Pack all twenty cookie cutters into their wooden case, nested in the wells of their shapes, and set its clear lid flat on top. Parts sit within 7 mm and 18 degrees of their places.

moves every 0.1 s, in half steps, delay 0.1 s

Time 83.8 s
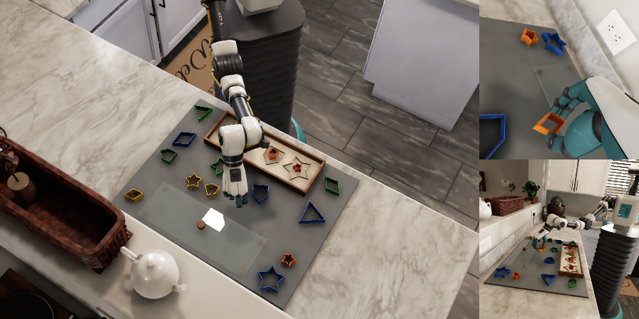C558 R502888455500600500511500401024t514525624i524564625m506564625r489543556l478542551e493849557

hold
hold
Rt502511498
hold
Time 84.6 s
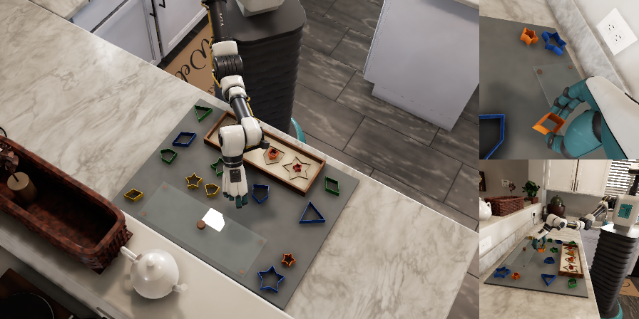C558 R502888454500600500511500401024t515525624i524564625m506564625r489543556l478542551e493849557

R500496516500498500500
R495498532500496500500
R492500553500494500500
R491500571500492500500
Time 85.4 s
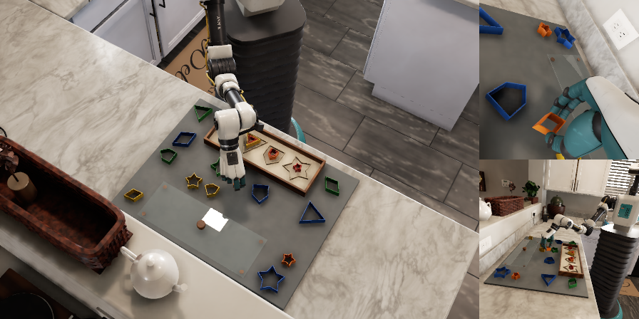C558 R499889473500600499519499402024t515525624i524564625m506564625r489543556l478542551e485867572

R486502603502486500500
R486502605502486500500
R486502603502486500500
R486504603502488500500
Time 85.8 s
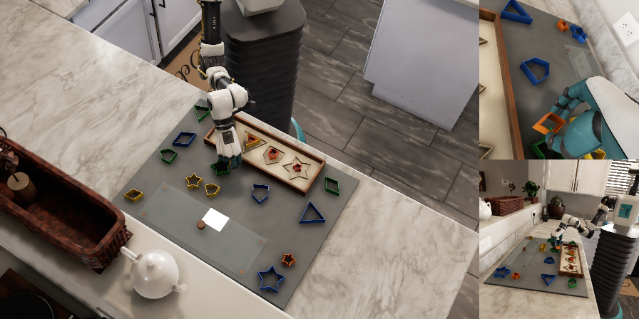C558 R496890494500600499529499404024t515525624i524564625m506564625r489543556l478542551e476877588

R486504603502488500500
R486504603502486500500
R488502591502488498500
R490502579502490498500
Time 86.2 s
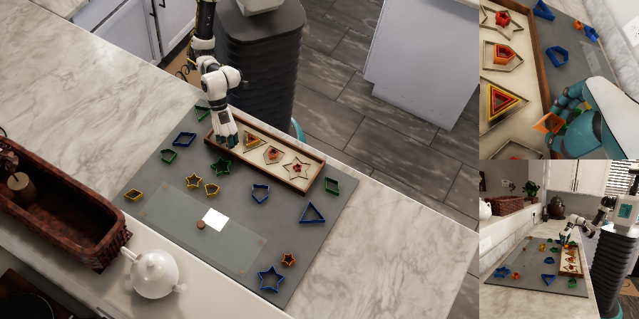C558 R493891513499600499536500407024t515525624i524564625m506564625r489543556l478542551e465882604

R493506558502492500500
R496510540500494500500
R501506518
R501502506
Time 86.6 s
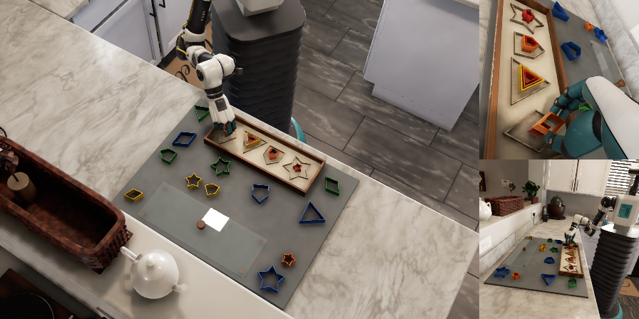C558 R490893528500600499543499410024t515525624i524564625m506564625r489543556l478542551e455882616

R504498501502500500500
hold
hold
R502498500
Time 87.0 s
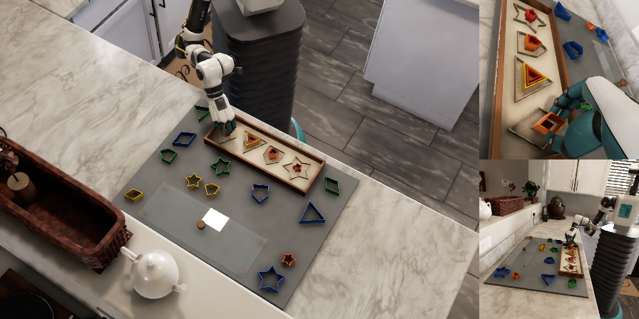C558 R490893529500600500543500410024t515525624i524564625m506564625r489543556l478542551e455882616

hold
hold
R502502498
hold
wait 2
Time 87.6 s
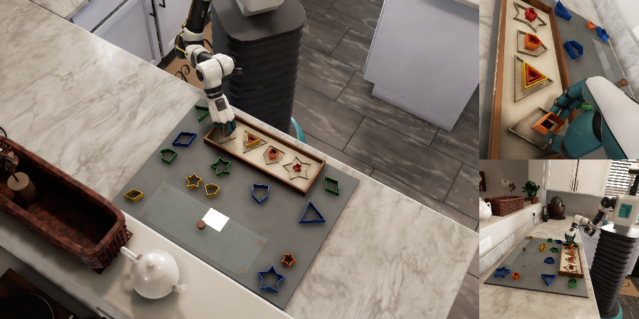C558 R490894529500600500543500410024t515525624i524564625m506564625r489543556l478542551e455882616

R502500498500502500500
R502504498
R504508499
R504510499500502500500
R504514501
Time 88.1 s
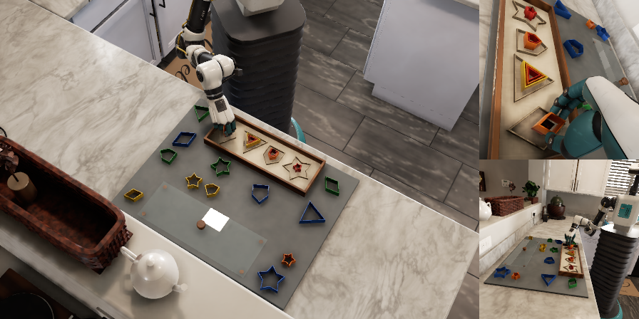C558 R490895529500600500542500409024t515525624i524564625m506564625r489543556l478542551e456882617

R504518501500504500500
R502520500
R502518500
R502510502
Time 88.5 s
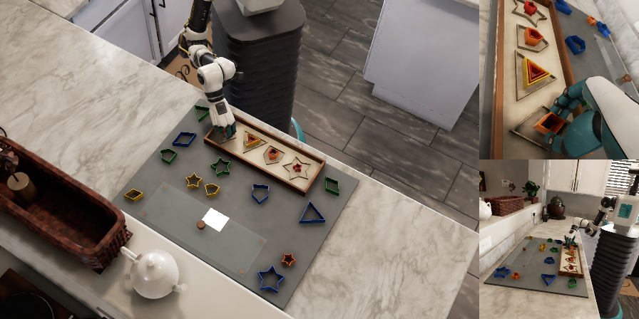C558 R490899529500600500540500408024t515525624i524564625m506564625r489543556l478542551e458883619

hold
R502500500
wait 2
R502498500t500506499i499497499m500498499
Rt499500500i500499500m500499500
R502496498t500498500i500502500m500502500
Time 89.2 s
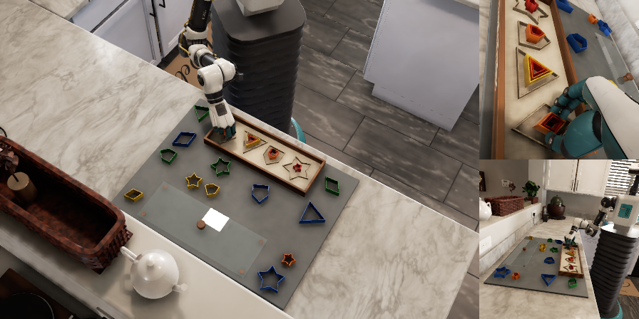C558 R490900529500600500540500408024t515525624i524564625m506565625r489543556l478542551e458883620

R504492499t500496500i500504500m500504500
R504474501t500490500i500514500m500513500r500499502l500499501
R502458500t501490500i500513500m500513500r501497503l501498505
R491458493500504500500t500494500m500509500r500499505l500499503
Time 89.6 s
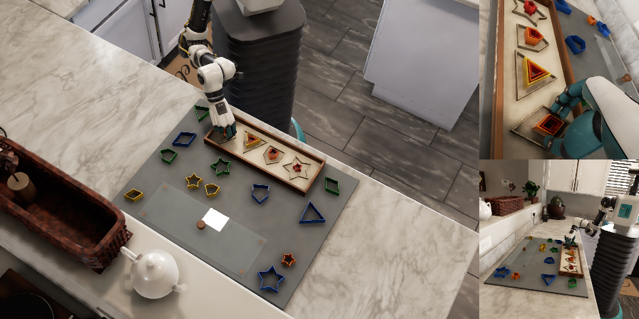C558 R491897529500600500540500408040t514518624i524573625m506573625r490542557l478542552e458883619

R480472483500508502500r500499503l501498505
R462484468500512500500r500501505l501499504
R446494457500516500500r500499505
R429498447500522500500r500499505
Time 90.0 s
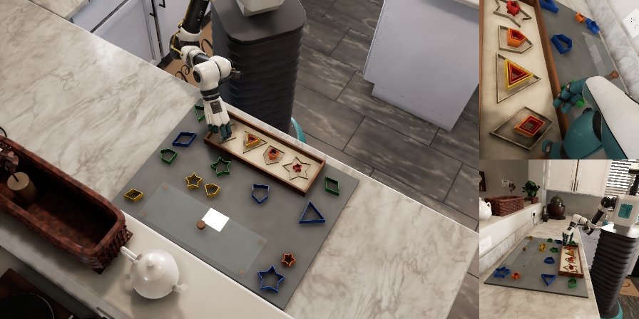C558 R485893524500600500534500406049t515514624i524579625m506578625r490541562l479539557e450880613

R422498440500526500500r500500502l500500502
R419496435500528500500r500500501
R419496435498526500500
R419496435498526502500
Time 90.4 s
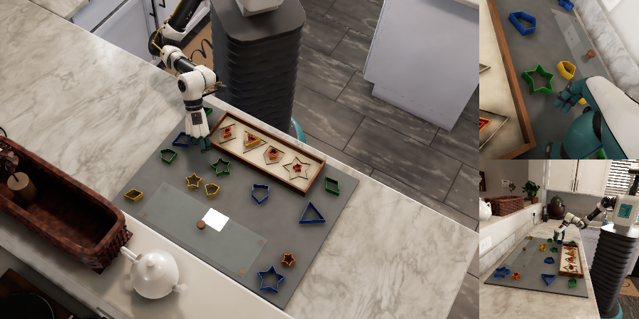C558 R468893511500600501516501401049t515514624i524579625m506578625r490540566l479539560e434869606

R418496437498526502500
R416496437500528502500
R418496437500528500500
R419496435498526500500
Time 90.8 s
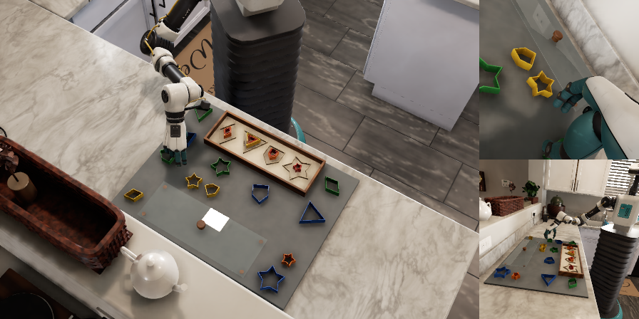C558 R450893498500600501497501400049t515514624i524579625m506578625r490540566l479539560e428862598

R419498435498526502500
R418498437500526502500
R418496437500526502500
R418496437500526502500
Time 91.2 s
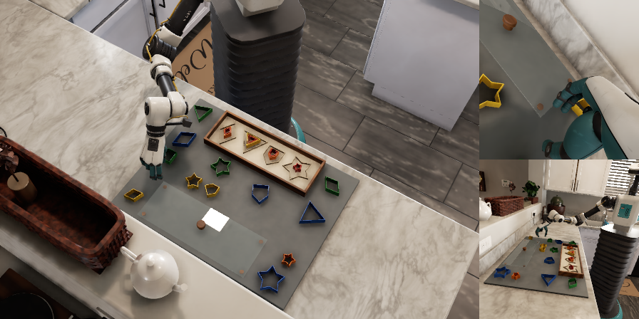C558 R435893485501600501481501402049t515514624i524579625m506578625r490540566l479539560e431859588

R418498437498528502500
R427500445498524502500
R438506452499520504500
R457518465499514504500
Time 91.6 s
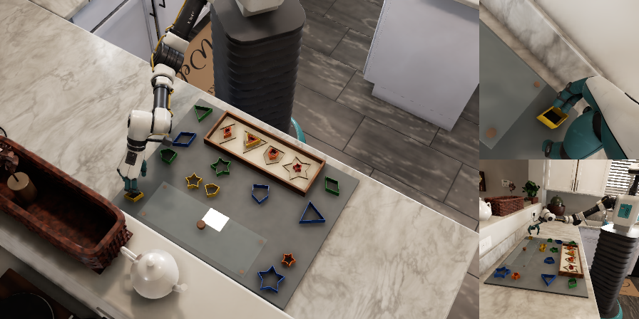C558 R416893471501600500461501408049t515514624i524579625m506578625r490540566l479539560e439854574

R473530478500510502500
R489522492
hold
hold
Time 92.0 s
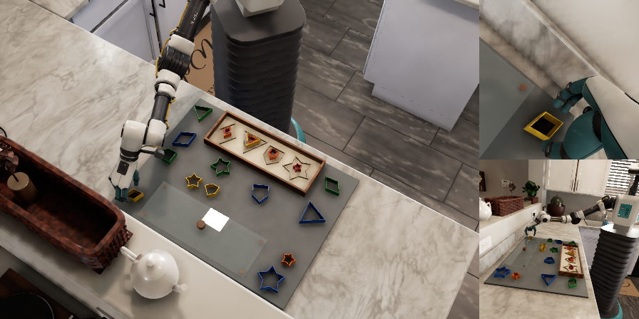C558 R410898466501600501456501410049t515514624i524579625m506578625r490540566l479539560e446849565

hold
hold
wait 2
R503494505
R503494507
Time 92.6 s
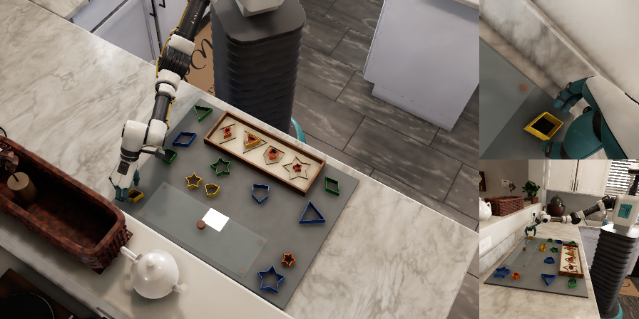C558 R411898466500600500456500410049t515514624i524579625m506578625r490540566l479539560e446849565

R501494506
hold
hold
hold
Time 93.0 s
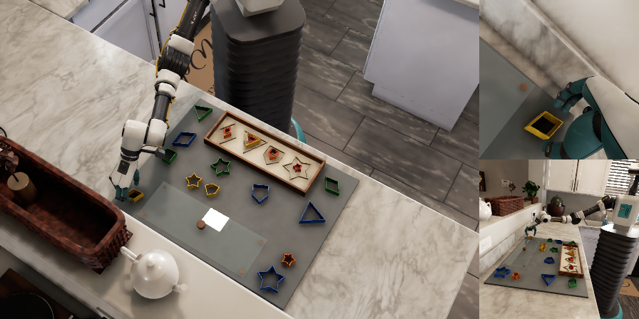C558 R411898467500600500456500410049t515514624i524579625m506578625r490540566l479539560e446850566

R501510504t500505500i500495500m500495500
R501522504
R503522505t500505500i500495500
R503510505t500504500i500495500m500495500
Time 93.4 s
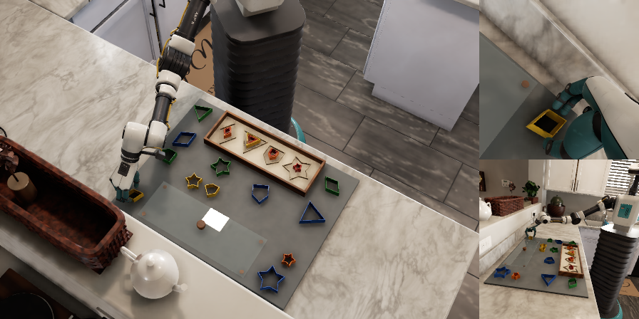C558 R410901467500600501456501410041t515518624i524574625m506574625r490540566l479539560e447850565

Rt500504500i500495500m500495500
Rt500504500i500495500
Rt500504500i500495500m500495500
Rt500502500i500499500m500499500
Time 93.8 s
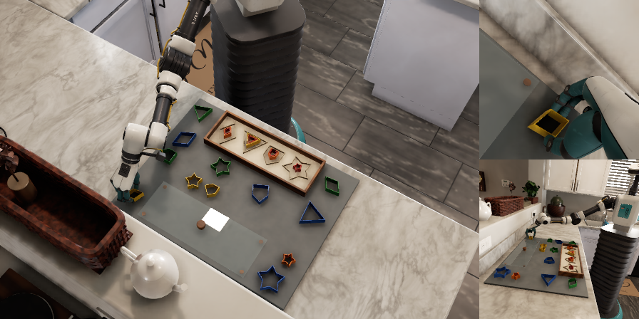C558 R411902467500600500456500410034t515521624i524570625m506570625r490540566l479539560e447850565

Rt501506499i499498499m500498499r500500499l500500499
R502484502t501511498i499496499m500497499r500500497l501500497
R502460502t501512497m500495498
R507442507t501512497i499494499m500494498r500500497
R516444517500496500500i499493499m500493498r500500497l501500497
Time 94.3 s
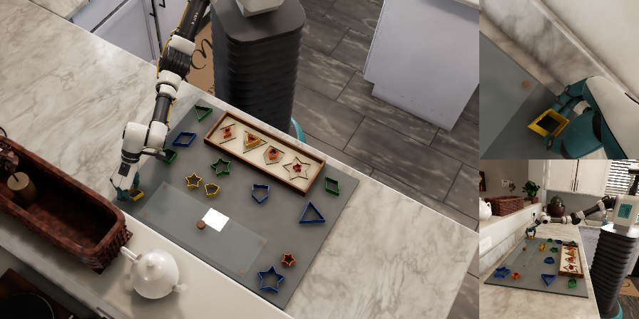C558 R411899467500600500456500410032t515523624i524570625m506570625r490540563l479539557e447850566

R532458529500490500500t501511498
R548478542500484500500r500500497
R565492554500480500500m500494498r500500497l500500498
R578498562500476500500
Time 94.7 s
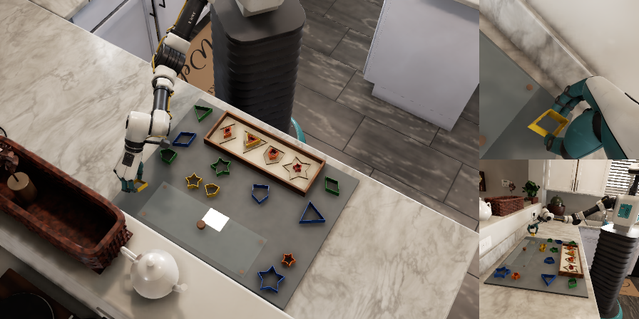C558 R415892470500600500460500408032t515522624i523569626m506569625r490540561l479539555e440854573

R585498565500474498500r500501498l500500498
R589498568500472498500
R589498568500472498500
R587498568502472498500t500512498r499501499l500501499
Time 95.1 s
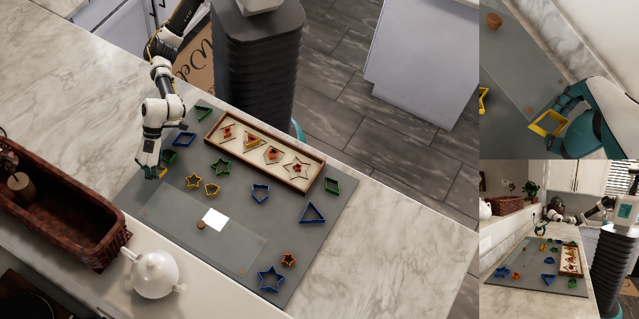C558 R433891484499600499479499402032t515522624i523569626m506569625r490541558l479539553e431859588

R587498566502470498500
R587498566502472498500
R589498566500472498500t501512498m500495499r500501499l500501499
R589498566500472500500
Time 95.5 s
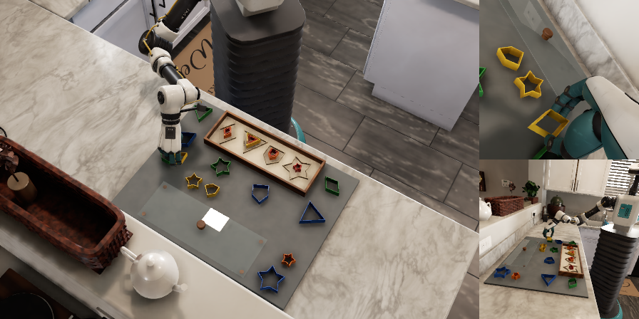C558 R448891496499600500496500400032t514522624i523569626m506569625r490541557l478540552e427861598

R587498566500472500500t501511498i500495499r500501499l500501499
R587498566502472498500t501510498r500501499
R587498566502472498500t501509499i500496499m499496499
R587498566502472500500t501508499r500501500
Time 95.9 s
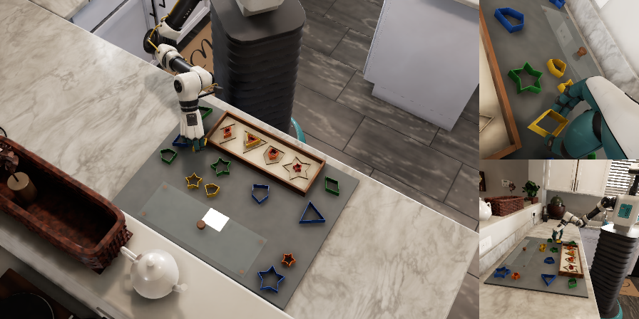C558 R466891510499600499515499401032t514522624i524569626m507569626r490542556l478541551e431867605

R584498561500474500500r500500501l501500501
R575500554500476500500t501507499i500497499
R560504543502480500500m500497499r500499501
R544508531502486500500t500506499r500499501l500499501
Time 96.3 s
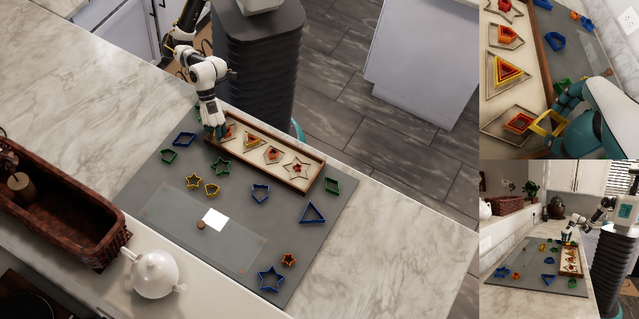C558 R484892525499600499536500407032t515522625i524569626m506569626r490543557l478542551e446878613

R526506516500492498500t500507499r500500501
R511504508t500508498
Rt501509498i499496499m500496498
R502498500r500500499l501501500
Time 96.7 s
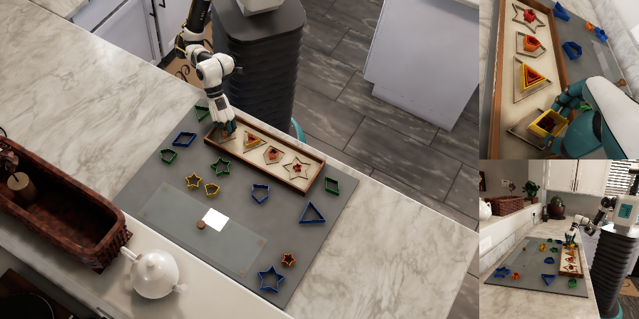C558 R490893529500600500542500409032t515522625i524569625m506569626r490542558l478541552e454882616

Rt501511498i499495499m500495498
Rt501512498i499494499m500494499r500501499l500501499
hold
R504498499r499501499
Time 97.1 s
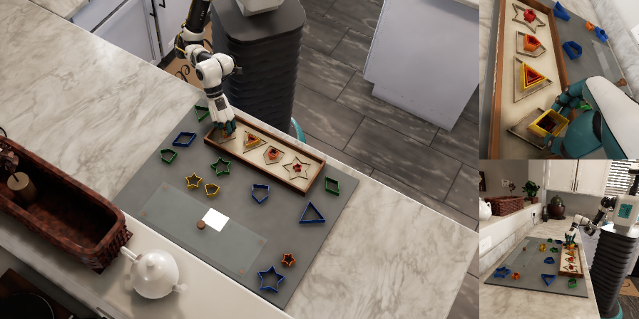C558 R490893529500600500542500409032t515522624i524569625m506569625r490542557l479541552e455882616

R502500498m500494498
R502500498
Rt500510498i500495499m500495498
hold
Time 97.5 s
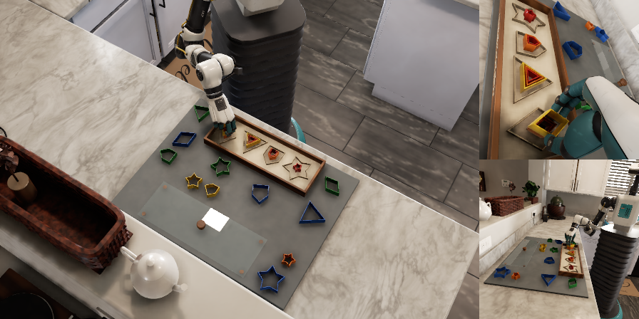C558 R490893529500600500542500409032t515522624i524569625m506569626r489543556l478542551e455882616

Rt500509498i500496499m500496498
hold
R504504501
R504512501500498502500t501511498i499495499m500495499
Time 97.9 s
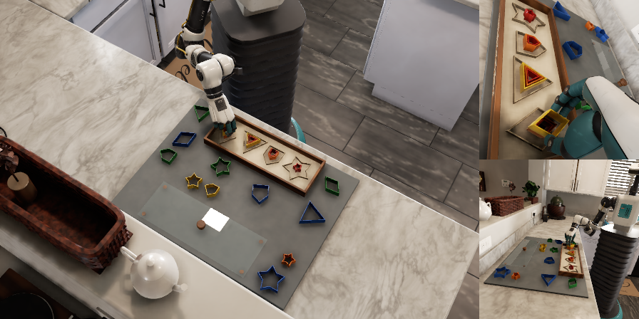C558 R490894529500600500542500409032t514522624i524569625m506569625r489543556l478542551e455882616

R504518503500500502500t501512498m500494499
R504518503i499494499
R504520503m499494498
R502520500
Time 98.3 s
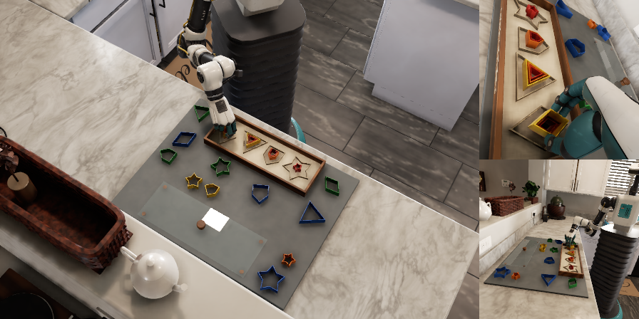C558 R491897529500600500542500409032t515522624i524569625m507569626r489543556l478542551e457883618

hold
R502502500t501510498i500495499m500495498
hold
Ri500496499m500496499
